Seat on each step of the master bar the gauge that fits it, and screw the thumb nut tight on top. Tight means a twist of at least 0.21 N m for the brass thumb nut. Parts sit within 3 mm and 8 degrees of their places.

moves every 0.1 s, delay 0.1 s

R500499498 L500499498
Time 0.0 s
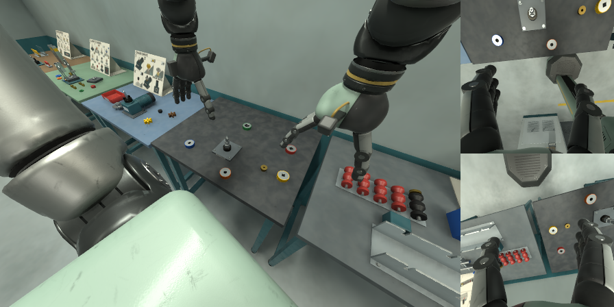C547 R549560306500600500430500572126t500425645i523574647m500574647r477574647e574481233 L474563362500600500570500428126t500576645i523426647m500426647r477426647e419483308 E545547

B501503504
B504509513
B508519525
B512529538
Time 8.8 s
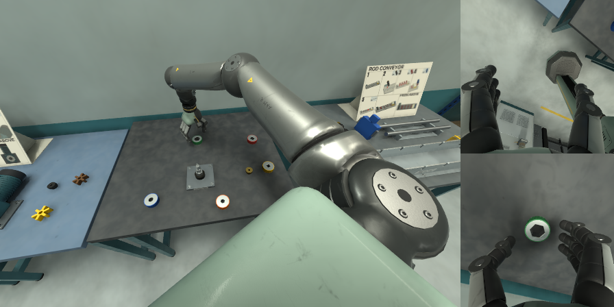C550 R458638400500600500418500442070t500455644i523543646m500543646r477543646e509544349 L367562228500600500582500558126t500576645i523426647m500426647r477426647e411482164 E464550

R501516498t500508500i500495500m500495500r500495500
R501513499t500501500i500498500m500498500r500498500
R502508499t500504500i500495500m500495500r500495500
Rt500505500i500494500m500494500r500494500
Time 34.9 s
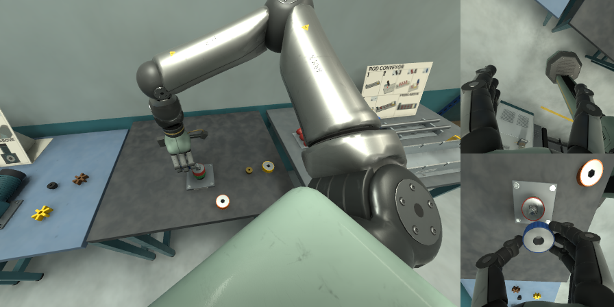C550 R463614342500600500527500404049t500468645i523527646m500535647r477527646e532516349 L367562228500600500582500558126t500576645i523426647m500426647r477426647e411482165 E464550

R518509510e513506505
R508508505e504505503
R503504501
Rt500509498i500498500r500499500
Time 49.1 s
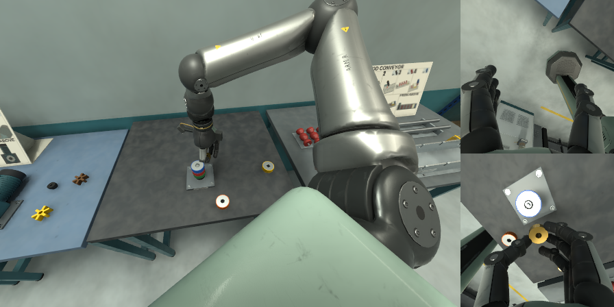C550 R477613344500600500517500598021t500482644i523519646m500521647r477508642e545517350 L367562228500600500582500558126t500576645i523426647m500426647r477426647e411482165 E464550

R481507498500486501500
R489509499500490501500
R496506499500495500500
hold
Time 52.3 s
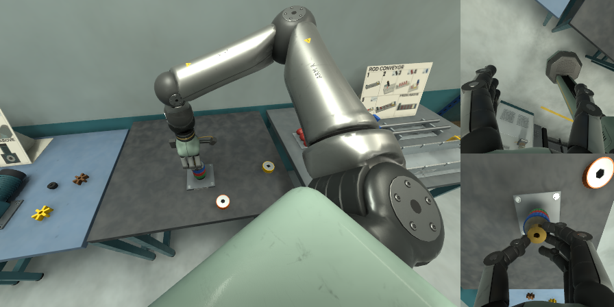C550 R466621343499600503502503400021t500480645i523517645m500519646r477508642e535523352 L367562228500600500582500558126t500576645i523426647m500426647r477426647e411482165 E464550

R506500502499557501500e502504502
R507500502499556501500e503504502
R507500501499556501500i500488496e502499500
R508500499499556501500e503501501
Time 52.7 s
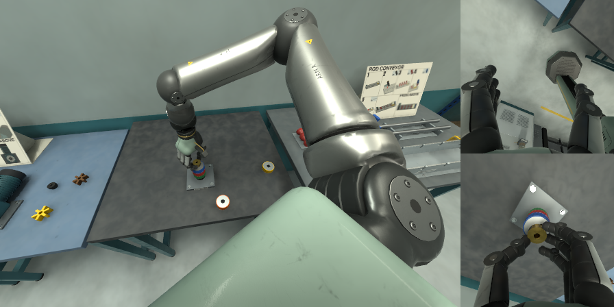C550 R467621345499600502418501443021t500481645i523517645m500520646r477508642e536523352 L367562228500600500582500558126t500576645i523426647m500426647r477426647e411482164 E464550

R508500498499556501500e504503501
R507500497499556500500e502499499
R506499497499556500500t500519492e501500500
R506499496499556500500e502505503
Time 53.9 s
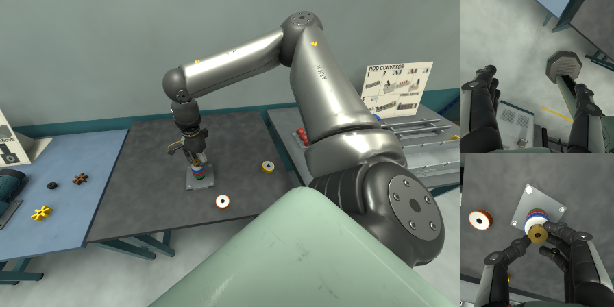C550 R470621344500600501434500576022t500481644i523519646m500521646r477509642e539525353 L367561228500600500582500558126t500576645i523426647m500426647r477426647e411482165 E464550

R501500499499498500500r500501500
R501500499499497500500t500499500
R501500499500497500500t500499500i500501500m500500499r500502500
R501500499500493500500t500497500i500502500m500502500r500504501
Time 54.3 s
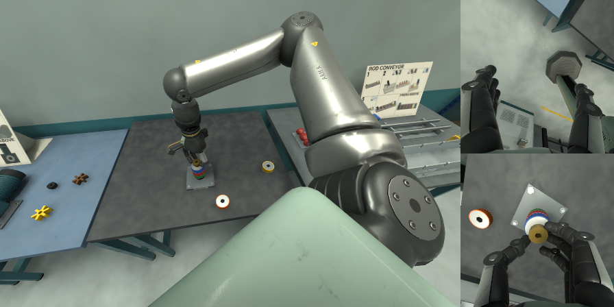C550 R470621344500600500432500573025t500480645i523521646m500523646r477510642e539525353 L367561228500600500582500558126t500576645i523426647m500426647r477426647e411482165 E464550

R500499500500475500500t500492500i500507500m500506500r500511502
R498499501500456500500t500491500i500509500m500508500r500514503e494492497
R497499501500447500500i500507500m500507500r500513503e492490496
R497499501500445500500i500502500m500502500r500509502e493491496
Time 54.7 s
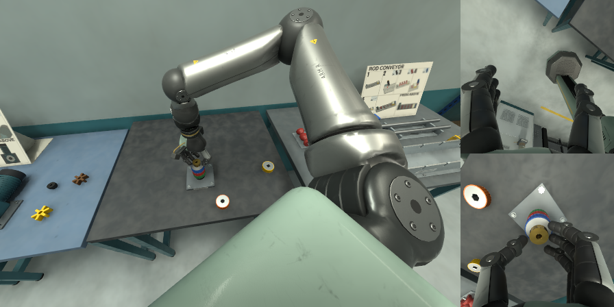C550 R469621345500600500403500526040t500472645i523529646m500530646r477522645e537523352 L367562228500600500582500558126t500576645i523426647m500426647r477426647e411482165 E464550

R497499500500445500500m500499500r500505501e493492496
R497499499500446500500m500497500e493492496
R497499499500446500500r500502500e493491496
R498499498500446500500e493491496
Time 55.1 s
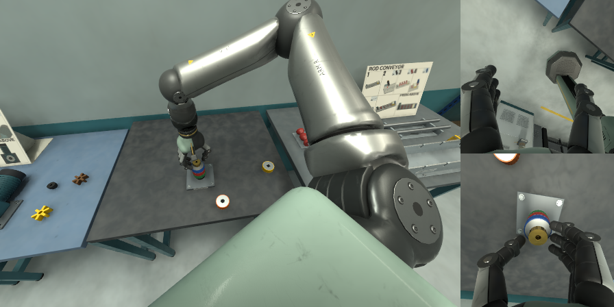C550 R467621345501600500416501446040t500470645i523529646m500529646r477527646e535518350 L367562228500600500582500558126t500576645i523426647m500426647r477426647e411482165 E464550

R498499497500447500500e494491496
R499499496500446500500e494491495
R500499496500445500500e495490494
R500499496500445500500e496490494
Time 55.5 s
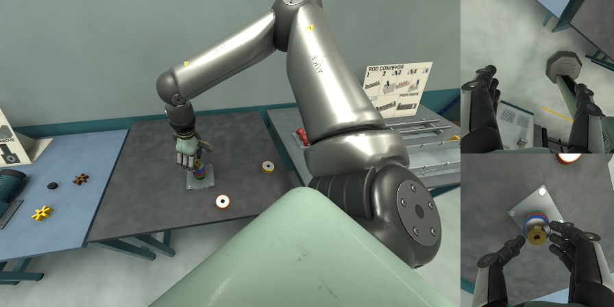C550 R466621344501600500481500402040t500470645i523528646m500528646r477528646e532514348 L367562228500600500582500558126t500576645i523426647m500426647r477426647e411482165 E464550

R501499495499445500500e498496498
R503499495499446500500e500501501
R504500496500446500500e500498499
R504500497500445501500e501499500
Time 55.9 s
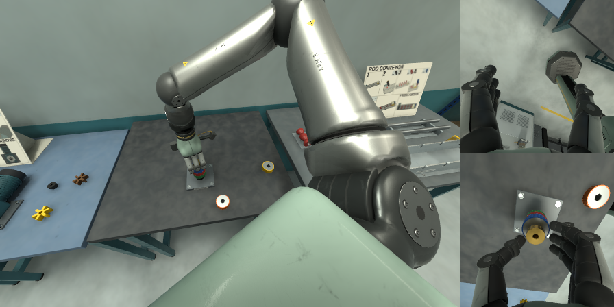C550 R466621342501600500551500414040t500470645i523528646m500528646r477528646e532513347 L367562228500600500582500558126t500576645i523426647m500426647r477426647e411482165 E464550

R504499497500445500500e502501501
R504499498500446500500
R505499499500446500500e503503502
R505499499500446500500e504502502
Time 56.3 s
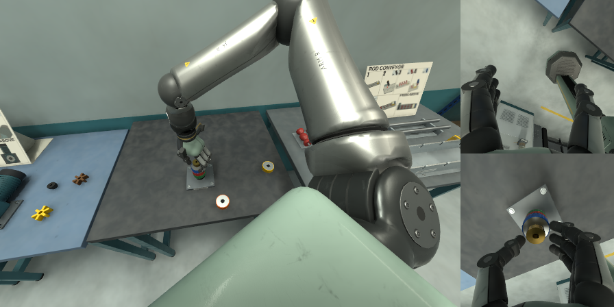C550 R468621341500600500599500489040t500470645i523528646m500528646r477528646e533513347 L367562228500600500582500558126t500576645i523426647m500426647r477426647e411482165 E464550

R506500500500445500500
R505499501500446500500e503501501
R504499501500446500500e503502502
R504499502499446500500t500501500i500499500m500499500r500499500e502500500
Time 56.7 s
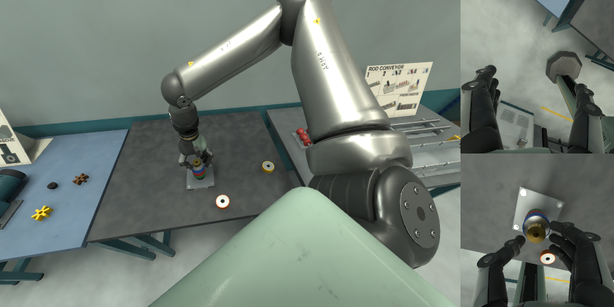C550 R469621341500600500582500558040t500470645i523528646m500528646r477528646e534513348 L367562228500600500582500558126t500576645i523426647m500426647r477426647e411482165 E464550

R504499503500445500500t500505500i500496500m500495500r500496500e503503502
R503499503500449500500t500508500i500492500m500492500r500492500
R502500502500466500500t500511500i500489500m500489500r500490500
R501500501500485500500t500502500i500499500m500499500r500499500
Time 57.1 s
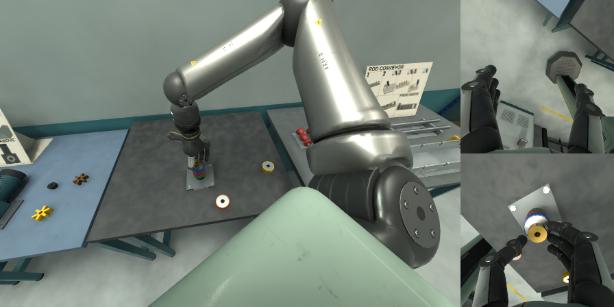C550 R470621343500600500516500599027t500476645i523522646m500522646r477522646e536513348 L367562228500600500582500558126t500576645i523426647m500426647r477426647e411482165 E464550

R501499499500496500500t500511497i500495499m500495499r500495499
R501499498500505500500t500519492i500492497m500490496r500492497
R501499498500525500500t500527487i500486496m500485495r500486496
R500499497500544501500t500523488i500487495m500485494r500489496
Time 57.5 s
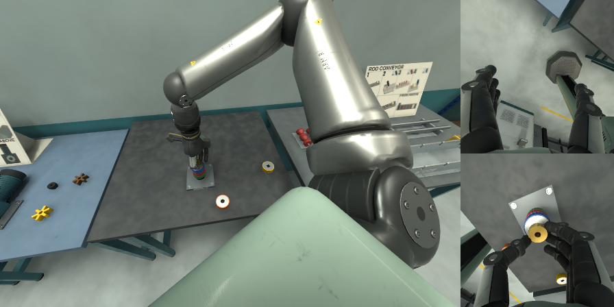C550 R470621342501600500527500596020t500483643i523520646m500521646r477514644e536514348 L367562228500600500582500558126t500576645i523426647m500426647r477426647e411482165 E464550

R498499498500554501500t500524488i500484495m500482494r500491497
R498499499500556500500t500523489e498508503
R498499500500556500500r500498500e497506502
R498499501501555500500i500484495
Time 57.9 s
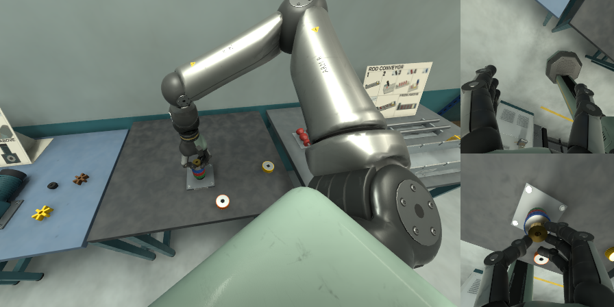C550 R469621341500600500589500546018t500483643i523520646m500519646r477505641e536517350 L367562228500600500582500558126t500576645i523426647m500426647r477426647e411482165 E464550

R498499502501556500500
R499499502500556500500e497504501
R500499503500556500500t500522490i500485495m500485495e498502500
R500499504500557500500e498506502
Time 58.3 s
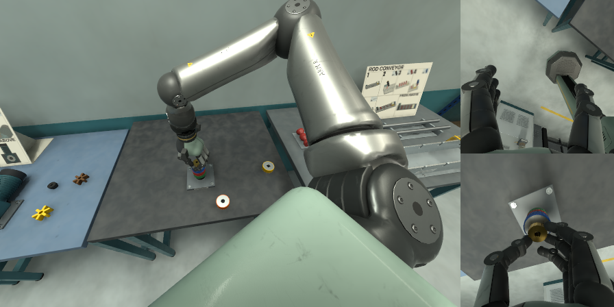C550 R467621341500600500594500465018t500483643i523519646m500519646r477506642e535520351 L367562228500600500582500558126t500576645i523426647m500426647r477426647e411482165 E464550

R502499504500556500500t500521490i500486495r500501500
R503499504501556500500m500486495
R504499504500556499500t500520491i500487496e499506502
R505500504500555499500r500501501e500502500
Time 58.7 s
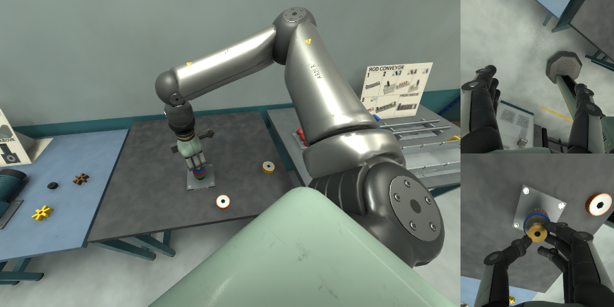C550 R466621342500600500536500407019t500482644i523519646m500519646r477506642e535524352 L367562228500600500582500558126t500576645i523426647m500426647r477426647e411482164 E464550

R506499503500555499500e501502500
R507499503500556500500e501497499
R508500502500555500500e501499500
R508500501500555499500e502505502
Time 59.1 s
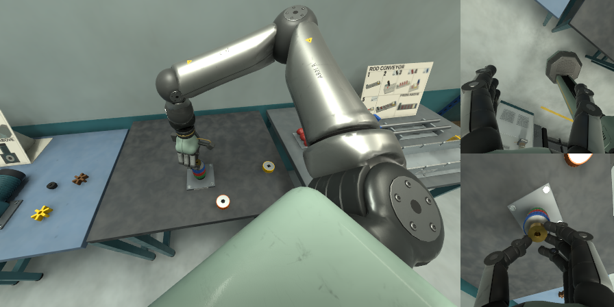C550 R466621345499600500455500411019t500482644i523519646m500519646r477507643e536523351 L367562228500600500582500558126t500576645i523426647m500426647r477426647e412482164 E464550

R508500500499555499500e501500500
R509499499500556499500t500519492m500487496r500501500e502498500
R509499497500556499500e503503502
R508500496500555500500t500518492e503499500
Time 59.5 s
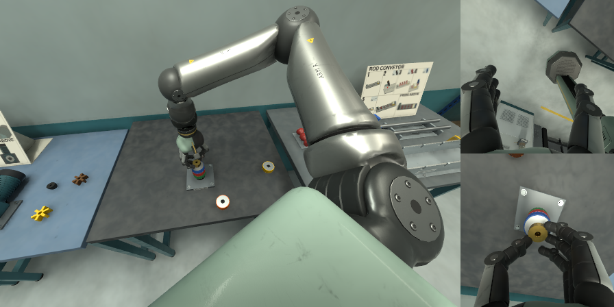C550 R468621346500600500403500474019t500483644i523520646m500520647r477508643e537524352 L367562228500600500582500558126t500576645i523426647m500426647r477426647e411482164 E464550

R507500495500554500500t500517492e502497499
R506499494500555500500e502503501
R505500494499556500500e502508503
R504500494499551500500t500516493i500487495e501508503
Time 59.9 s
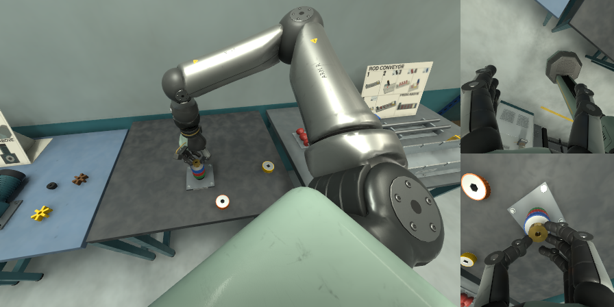C550 R470621345500600500416500554019t500483644i523520647m500520647r477508643e539524352 L367562228500600500582500558126t500576645i523426647m500426647r477426647e411482164 E464550

R502500495500531500500
R501499496500512500500
R500499497
hold
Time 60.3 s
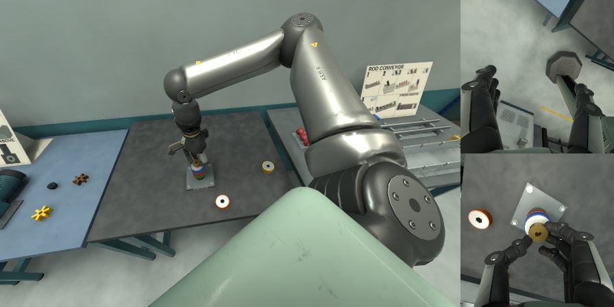C550 R470621345500600501435500576019t500483643i523520646m500520647r477508643e539526353 L367562228500600500582500558126t500576645i523426647m500426647r477426647e411482164 E464550

Rt500512495i500489497m500489497
Rt500504499i500496499m500496499
R500499498499498500500t500499500i500501500m500501500
R500500498499497500500r500501500
R500500498500498500500t500499500i500501500m500501500r500502500
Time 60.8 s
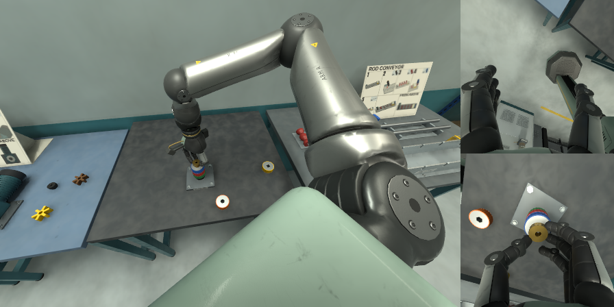C550 R470621345500600500433500574023t500481644i523522647m500522647r477508643e539526353 L367562228500600500582500558126t500576645i523426647m500426647r477426647e411482164 E464550

R500499498500497500500i500501500
R500499499500493500500t500498500i500503500m500502500r500504501
R499500500500475500500t500492500i500507500m500506499r500511502
R497500501500456500500t500488500m500508499r500515503
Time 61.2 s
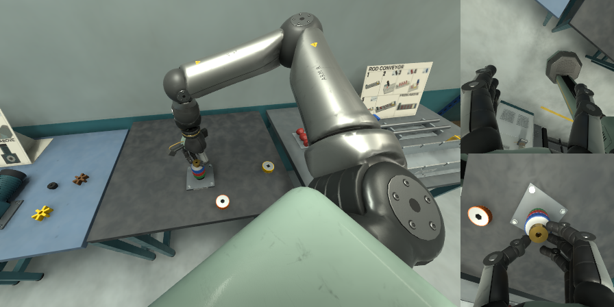C550 R470621345500600500420500561028t500479644i523525647m500525647r477513644e539525353 L367562228500600500582500558126t500576645i523426647m500426647r477426647e411482165 E464550

R497500501500448500500i500504500m500506499r500514502e493491496
R497499501500445500500t500494501i500501500m500502500r500510502e493489495
R498499500500445500500t500498500i500499500m500499500e493491496
R498499499500447500500e493492496
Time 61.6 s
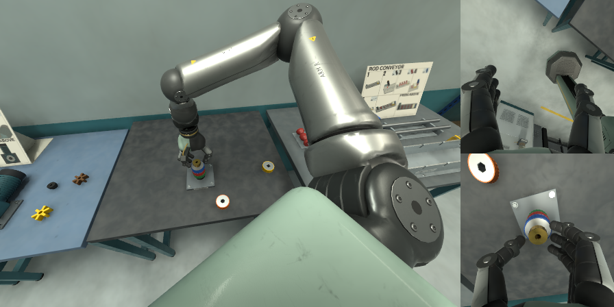C550 R468621345500600500400500494042t500470645i523529647m500530646r477526646e537522352 L367562228500600500582500558126t500576645i523426647m500426647r477426647e411482165 E464550

R498499498500446500500t500501500m500498500e493491496
R498499497500446500500r500501500e493491496
R498499497500446500500e493491495
R499500497500446500500e494491495
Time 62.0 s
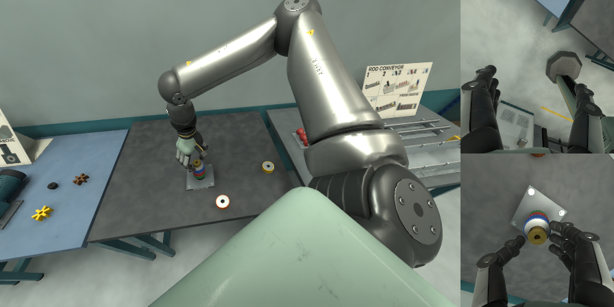C550 R467621344501600500445500417040t500470645i523528647m500528646r477528646e533517349 L367562228500600500582500558126t500576645i523426647m500426647r477426647e411482165 E464550

R500499496500446500500e495491495
R501499495500446500500e495491495
R502500495500445500500e497493496
R502499496499446500500e500500500
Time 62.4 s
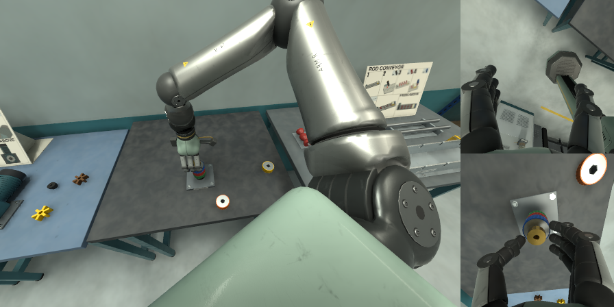C550 R466621343500600500524500403039t500471645i523528647m500528646r477528646e532513347 L367562228500600500582500558126t500576645i523426647m500426647r477426647e411482165 E464550

R503499497499446500500
R503499497500446500500
R504499497500446501500e502501501
R504499497500445501500e503502502
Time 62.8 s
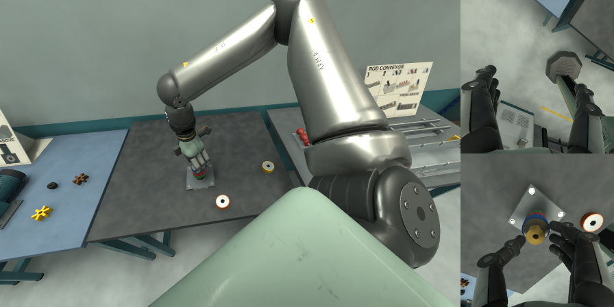C550 R467621341500600500588500452039t500471645i523528647m500528646r477528646e533513347 L367562228500600500582500558126t500576645i523426647m500426647r477426647e411482165 E464550

R505500498500446500500e501499500
R505500500500446500500e502502501
R505499500500446500500e503501500
R506499501500446500500e504501501
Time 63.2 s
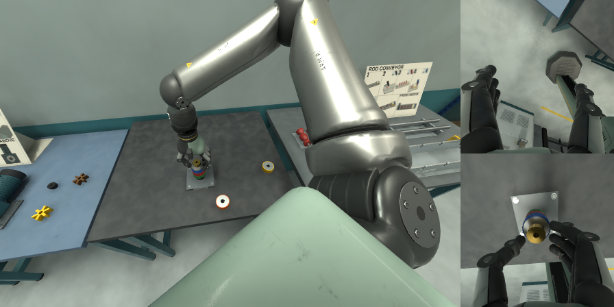C550 R469621341500600500595500531039t500471645i523528647m500528646r477528646e534513347 L367562228500600500582500558126t500576645i523426647m500426647r477426647e411482165 E464550

R505499502500445500500e504503502
R504500502500446500500t500501500i500498500m500499500r500499500e502502502
R504500502500446500500t500505500i500495500m500495500r500495500e503504503
R503499503500448500500t500508500i500491500m500492500r500492500
